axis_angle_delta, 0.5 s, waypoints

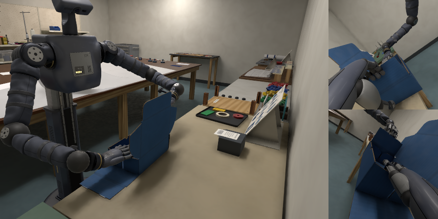R 491 -151 810, 2 48 -88, 22 85 47, 29, tips 55 104 74, 27 143 97, 4 153 102, -18 145 98, -39 123 86. L 482 155 930, 1 -50 -87, -2 87 -50, 64, tips 15 -7 124, 21 -87 125, 4 -86 125, -13 -87 122, -27 -89 109. Base. Camera 1035 -721 1347, -48 81 -34, 85 52 3

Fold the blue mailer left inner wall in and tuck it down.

right position: -0.4 -0.1 -1.6; rotation: -1.00 0.09 0.03 0.8; gripper: 3.4; thumb: 0.4 -0.4 0.4; index: 0.0 0.1 -0.1; middle: 0.0 0.0 0.0; ring: 0.0 0.0 0.0; little: -0.2 -0.2 0.1
left position: 0.3 -6.7 -1.8; rotation: -0.99 -0.03 0.14 4.0; gripper: 6.4; thumb: 0.0 0.0 0.0; index: 0.0 0.0 0.0; middle: 0.0 -0.1 0.0; ring: 0.0 0.0 0.0; little: 0.0 0.1 0.0
base: 0.0 0.0 0.0
